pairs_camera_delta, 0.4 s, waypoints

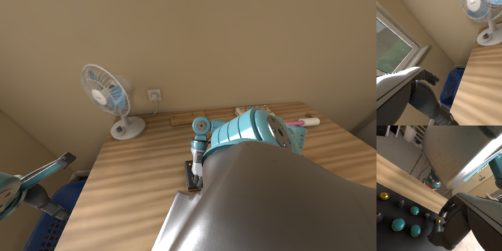R 46 218 519, -1 78 62, -18 61 -77, 10, tips 18 29 106, 17 64 108, 6 44 73. L -335 184 299, 0 75 67, 93 25 -28, 96, tips 15 12 123, 21 -106 124, 4 -106 125. Base. Head -68 42. Camera 562, 0 -75 -67

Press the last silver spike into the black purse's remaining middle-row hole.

R: position x=-3 y=-32 z=-14 rotation rx=+0.0 ry=+2.5 rz=+2.4 grip=+1 thumb thumb_x=+0 thumb_y=+0 thumb_z=+0 index index_x=+0 index_y=+0 index_z=+0 middle middle_x=+0 middle_y=+0 middle_z=+0 | L: position x=+0 y=+0 z=+0 rotation rx=-0.1 ry=+0.1 rz=-0.1 | base forward=+0 left=+0 turn_left=+0.0 | head pan=+0.1 tilt=+0.1
